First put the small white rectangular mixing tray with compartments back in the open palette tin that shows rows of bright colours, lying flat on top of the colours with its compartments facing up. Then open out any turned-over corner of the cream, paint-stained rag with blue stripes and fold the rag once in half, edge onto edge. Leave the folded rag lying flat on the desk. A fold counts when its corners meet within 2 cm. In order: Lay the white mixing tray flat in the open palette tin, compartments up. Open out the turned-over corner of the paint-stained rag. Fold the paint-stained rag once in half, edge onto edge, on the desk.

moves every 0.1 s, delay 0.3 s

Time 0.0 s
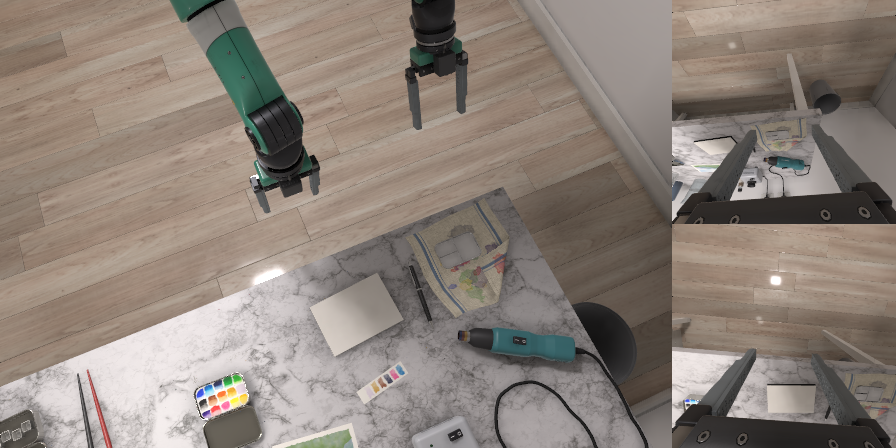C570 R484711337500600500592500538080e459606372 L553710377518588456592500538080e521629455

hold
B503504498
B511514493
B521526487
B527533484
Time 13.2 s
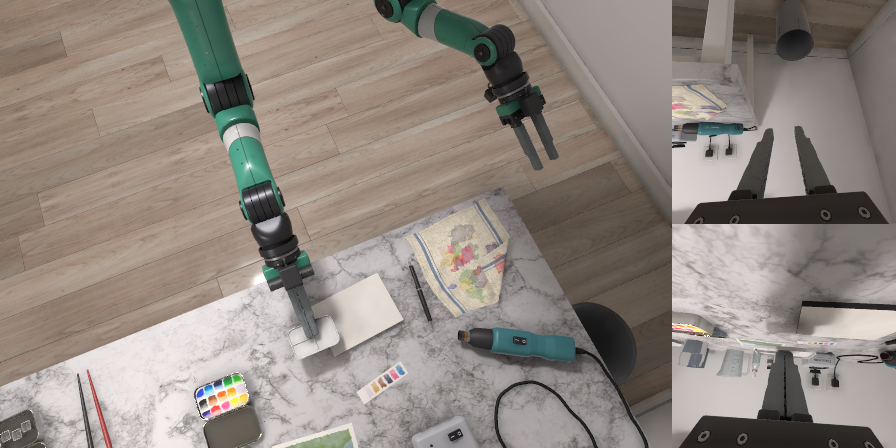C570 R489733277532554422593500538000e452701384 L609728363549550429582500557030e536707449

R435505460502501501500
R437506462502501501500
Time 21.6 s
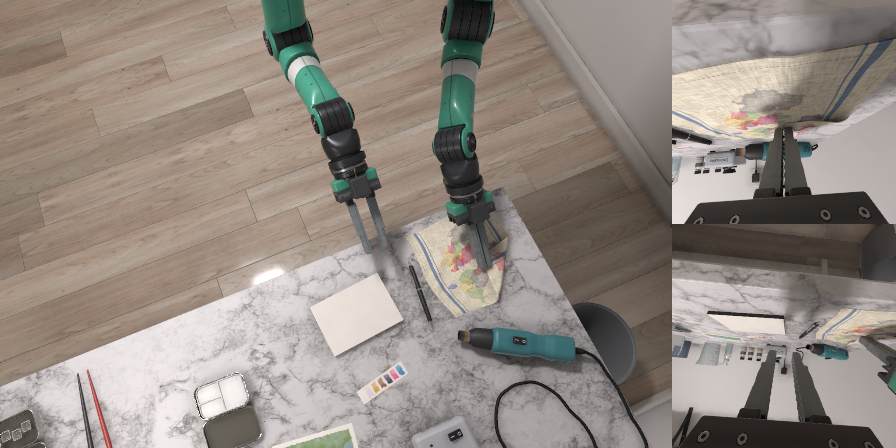C570 R523728318533550420592501538023e480707423 L578745316532562428592500540001e565692419

L501493500499500500500
L502489499
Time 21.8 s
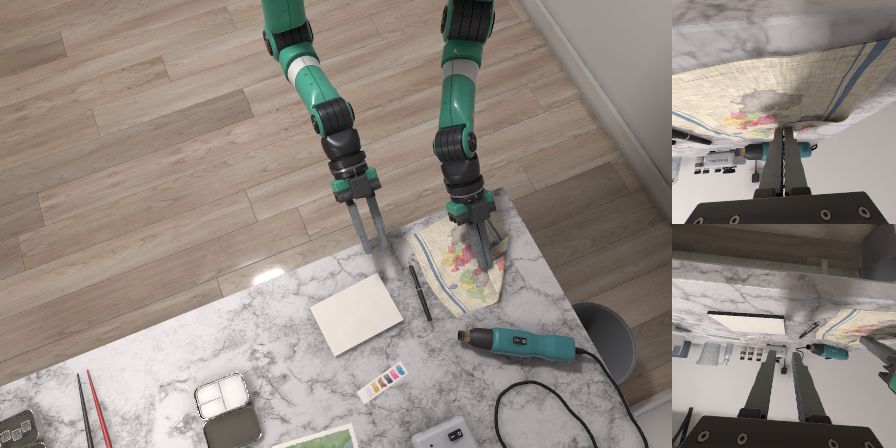C570 R523728318533550420592501538023e480707423 L578745316532562428592500540001e565692419

L502488500498500499500
L502490499
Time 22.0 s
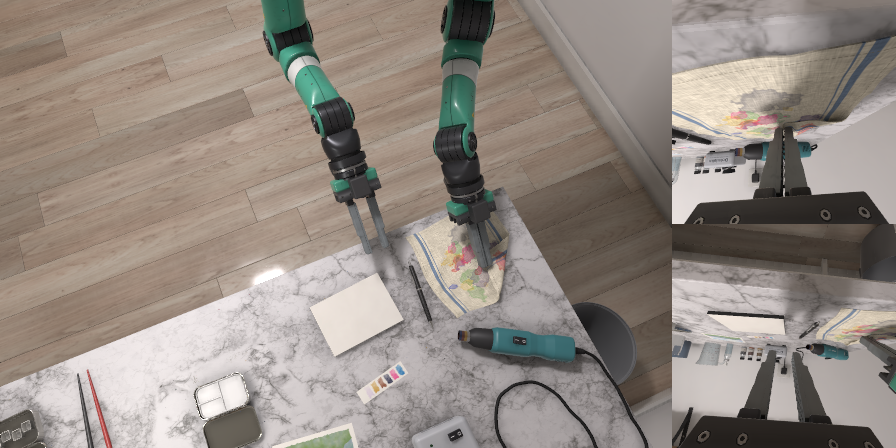C570 R523728318533550420592501538023e480707423 L578744316532561428592500540001e565692419

hold
hold
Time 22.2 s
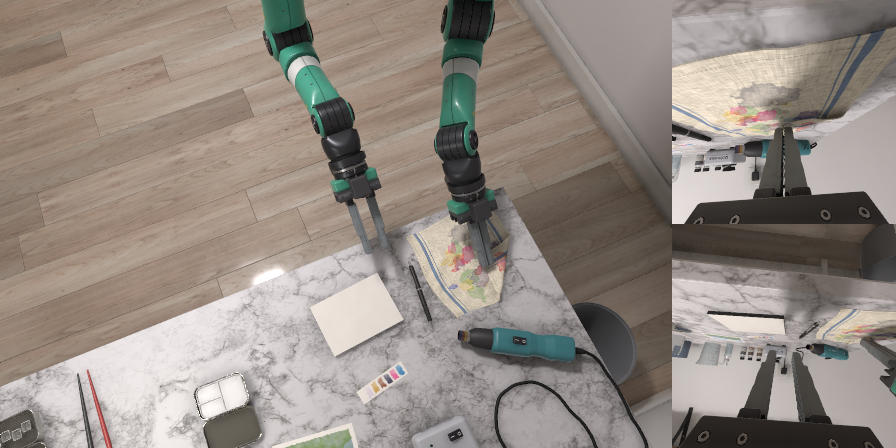C570 R523728318533550420592501538023e480707423 L579742316532561427592500540001e566693420

L500499500
hold
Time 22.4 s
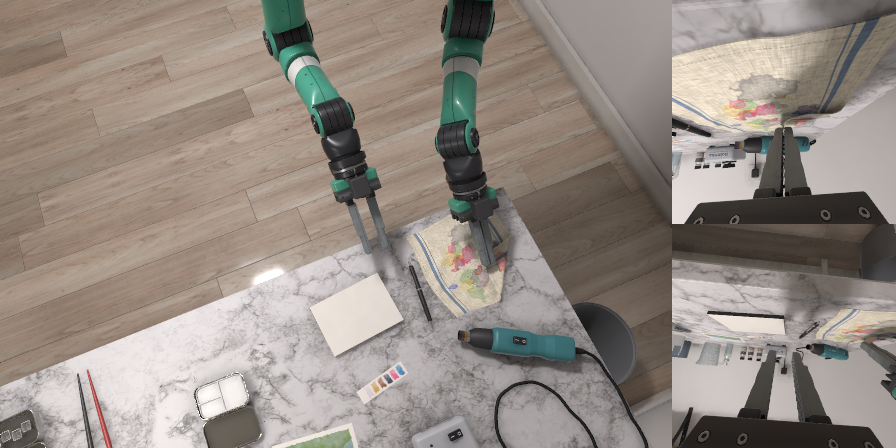C570 R523728318533550420592501538023e480707423 L579741316532560427592500540001e566693420

hold
L511494497
L523489493
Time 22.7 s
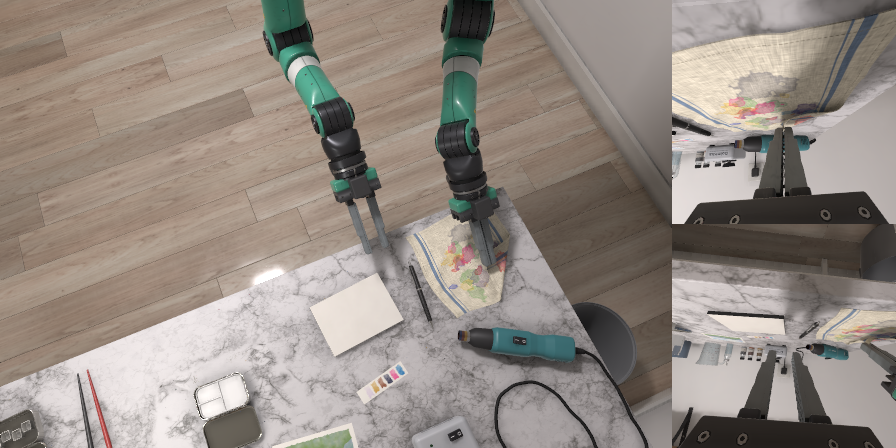C570 R523728318533550420592501538023e480707423 L579741315532560427592500540001e566693420

L535488489499500500500
L541493486
L542502486
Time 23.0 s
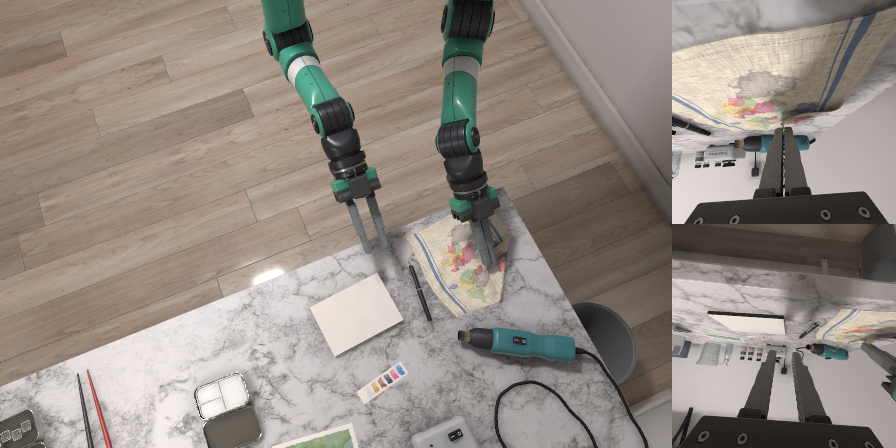C570 R523728318533550420592501538023e480707423 L581740315532560427592500540001e567693420

L541509487
L534516489
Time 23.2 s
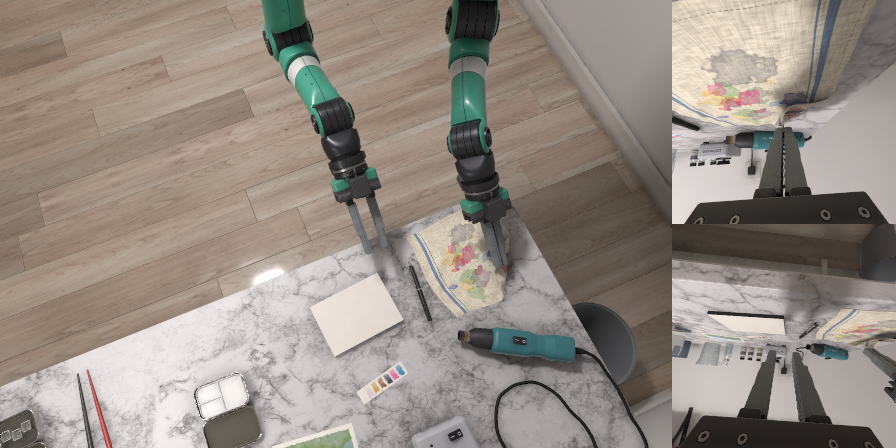C570 R523728318533550420592501538023e480707423 L588738312532560426592500540001e569692419

L526519492499500500521
L516515495
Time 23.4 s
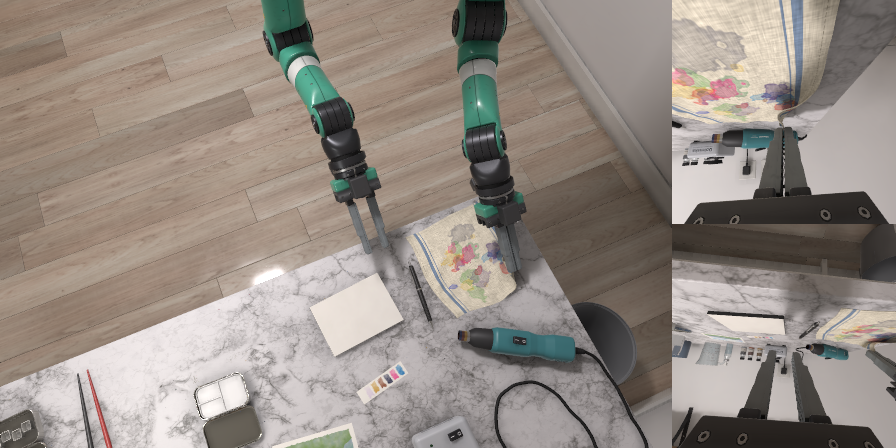C570 R523728318533550420592501538023e480707423 L595740310532559426592500540001e572690416

hold
hold
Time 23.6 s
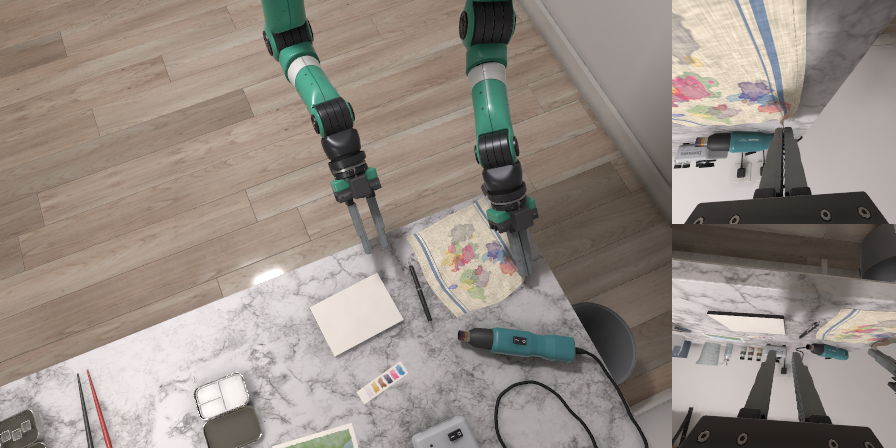C570 R524728318533550420592501538023e480707423 L599742309532559426592500540001e574688413

hold
hold
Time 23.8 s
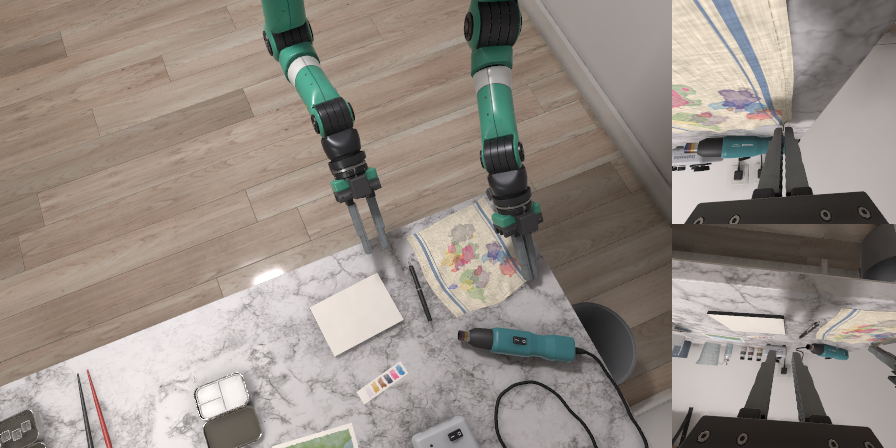C570 R523728318533550420592501538023e480707423 L600744309532559426592500540017e575686412

R501500499 L500498500
R509501495500499500500 L500490501500500499500
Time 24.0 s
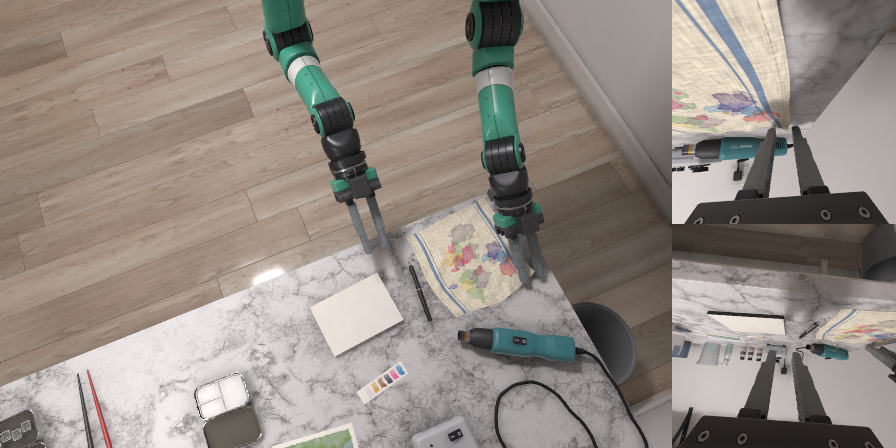C570 R523728318533550420592501538023e480707423 L600744309532559426592500540022e575686412

R520502489501498500500 L499481502499500499500
R537504479501497500500 L498476506498499499500
R551506471501496500500 L497476511497498499500
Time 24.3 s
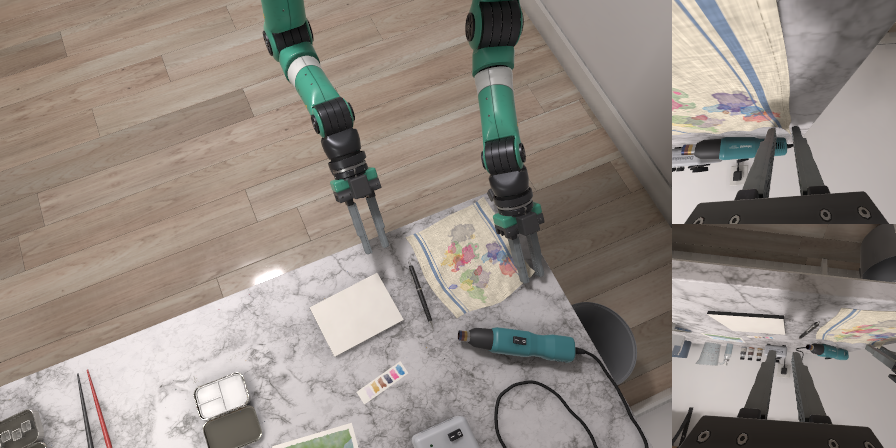C570 R524728318533550420592501538023e480707423 L600743309532559426592500540022e575686412

R561509466502495500500 L495481516497497499500
R565512465502494501500 L494486521497495498500
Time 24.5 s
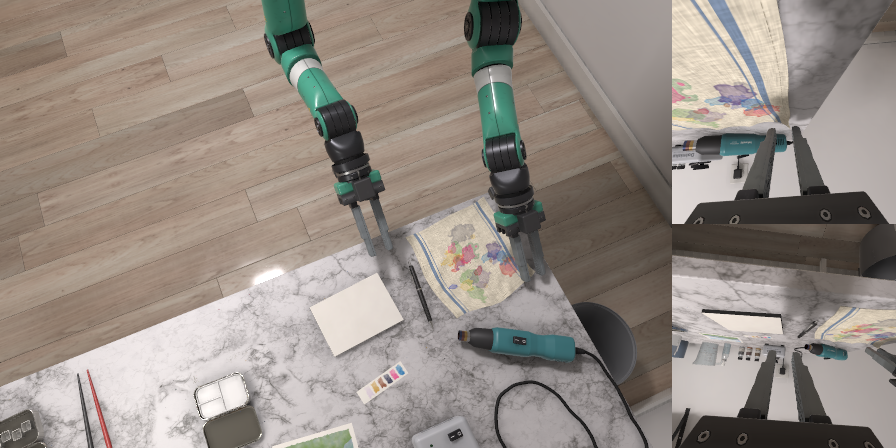C570 R528728316534551421592500539023e482707419 L600740309533558425592500540022e575688414

R565514466502494501500 L492492526497494498500
R560515468502494501500 L492496529497494498500
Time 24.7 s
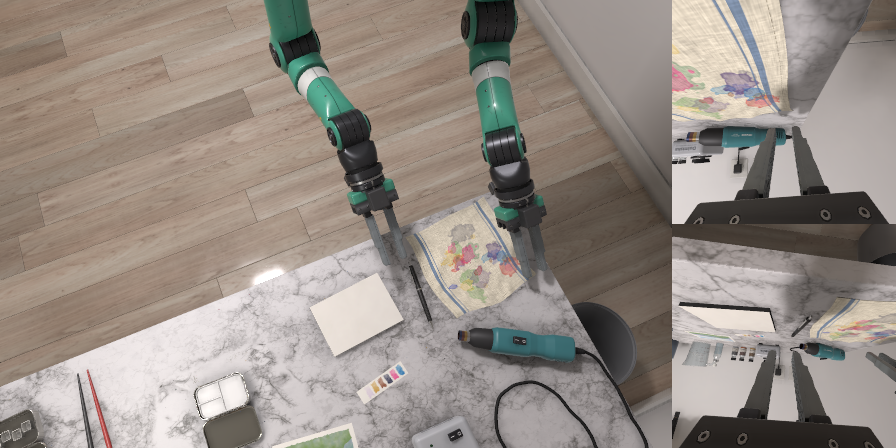C570 R537730311535551422591500541023e486706412 L599736311534557425591500541022e574691418

R543511477 L494498523497495499500
R525506487 L497499515498497499500
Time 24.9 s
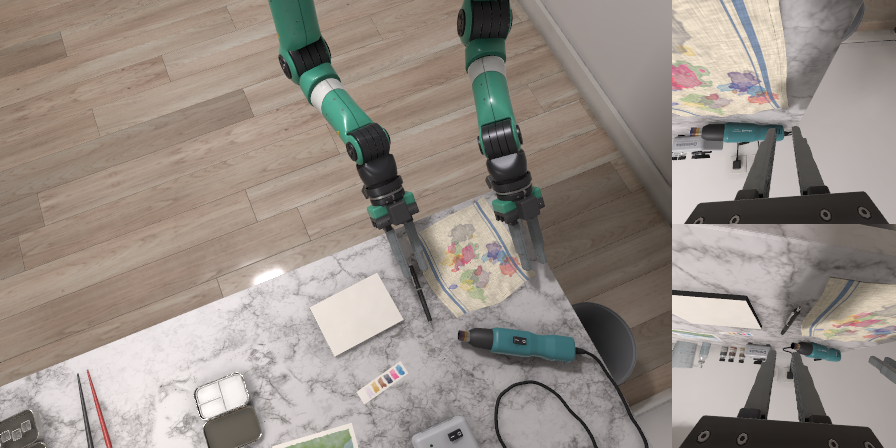C570 R546732305537552423590500544023e492703405 L598735315536555425590500544022e573694422

hold
R503501499
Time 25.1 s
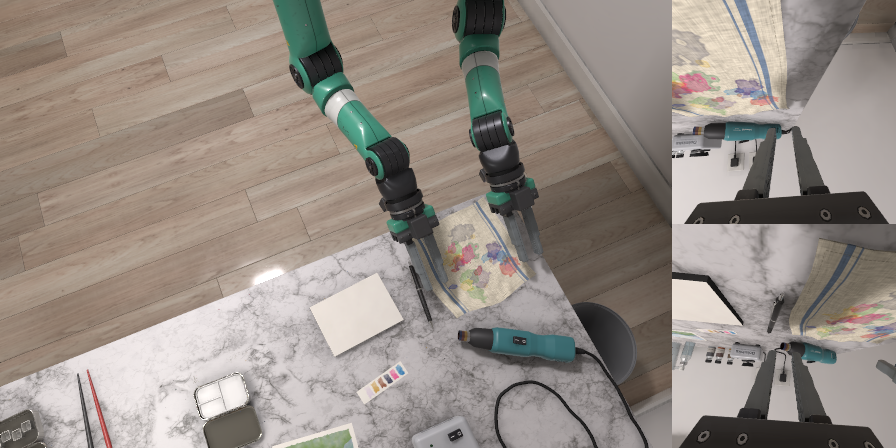C570 R556734300539553425588500547023e497700398 L597734320539554425588500547022e572697426

hold
hold
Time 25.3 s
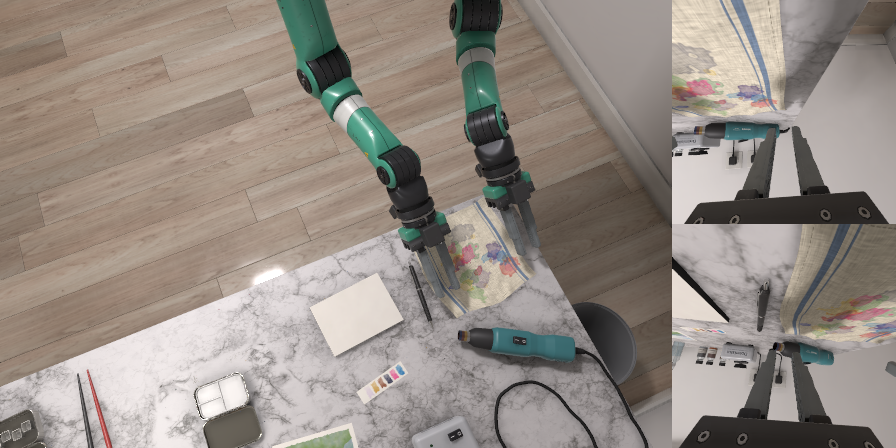C570 R557734300540553425588500547023e499699396 L597734321540553425588500547022e571698427

R507510488502500498503 L508510488500500503503
R513519477504500496504 L516519478500501506500
R516525472506500496500 L520526472500501507500
